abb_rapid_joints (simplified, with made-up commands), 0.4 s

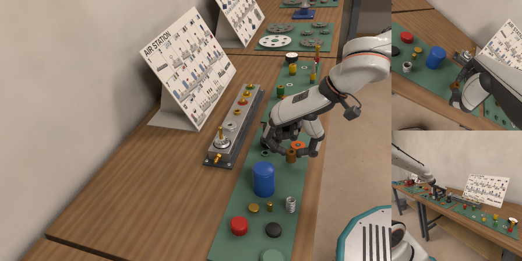R joints -23 -20 131 -34 42 26, 479 144 28, 0 0 -100, 100 1 0, 9, tips 25 44 154, 25 85 157, 9 64 89, -14 60 80, -31 60 73. Torso joints 249. Base. Camera 396 801 598, 38 -72 -58, -92 -37 -13
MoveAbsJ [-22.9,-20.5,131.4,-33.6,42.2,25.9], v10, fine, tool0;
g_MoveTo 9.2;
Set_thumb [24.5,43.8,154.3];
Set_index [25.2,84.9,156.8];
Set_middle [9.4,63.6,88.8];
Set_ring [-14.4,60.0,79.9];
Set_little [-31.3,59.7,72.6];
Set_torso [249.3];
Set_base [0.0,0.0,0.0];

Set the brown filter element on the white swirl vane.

MoveAbsJ [-22.9,-20.9,130.5,-33.3,43.7,24.5], v30, fine, tool0;
g_MoveTo 0.0;
Set_thumb [25.2,52.4,151.1];
Set_index [26.5,76.1,153.0];
Set_middle [9.3,63.6,88.7];
Set_ring [-14.8,60.4,79.8];
Set_little [-30.7,59.7,72.4];
Set_base [-0.2,-0.2,0.0];
